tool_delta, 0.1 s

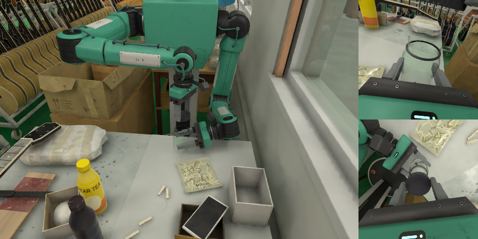R 14 477 731, 0 100 0, -54 0 -84, 57. L 0 602 730, -97 24 -8, -9 -1 100, 66. Camera 648, 0 57 82, 100 0 0

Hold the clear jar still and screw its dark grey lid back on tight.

R499500516500500500490 L500500500500500500490
